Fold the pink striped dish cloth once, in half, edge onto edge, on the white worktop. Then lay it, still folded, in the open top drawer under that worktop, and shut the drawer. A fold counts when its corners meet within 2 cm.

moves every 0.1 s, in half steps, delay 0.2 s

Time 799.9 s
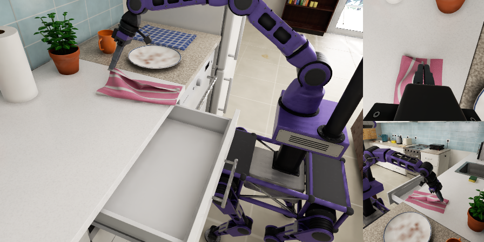C539 R438627471458589481516528595002e552558476

R495522515496514499500
R497512510498508499500
hold
hold
hold
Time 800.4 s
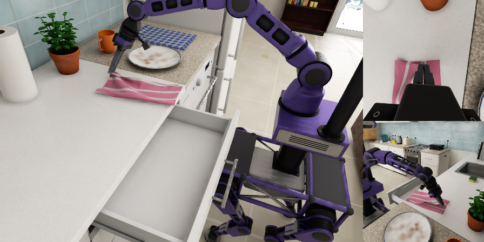C539 R437632475456588484527530591002e551560477

hold
hold
R498508506498506499500
R498516512498510499500
R497522516498514499500
R496524518496516501500
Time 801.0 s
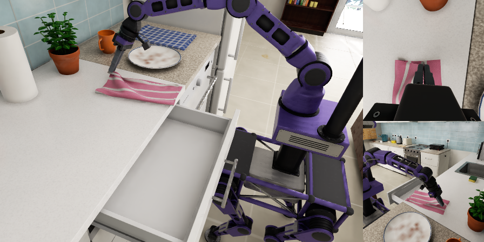C539 R437633476456588484529531591002e551560477

R498528514
R501528511500504500525
R501518504
R499506502
hold
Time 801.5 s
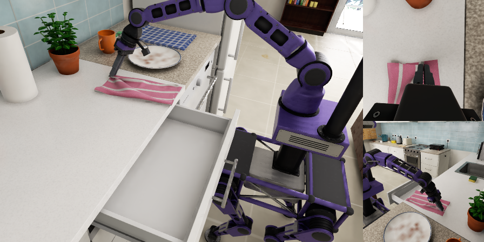C539 R436640480455588486537533587004e550562478

hold
R499500502505496497500
R501500503509492497500
R501500503512490495500
R501498504514490494500
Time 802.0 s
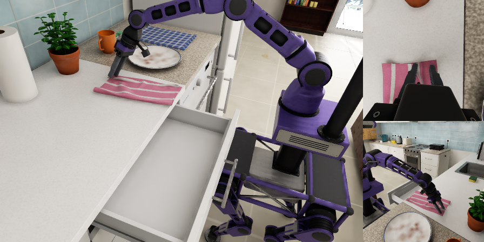C539 R436640480456589488537531588027e549563477

R499500504517490493500
R501502504516488495500
R501502504514490494500
R502500507512492495500
R502502507512492495500
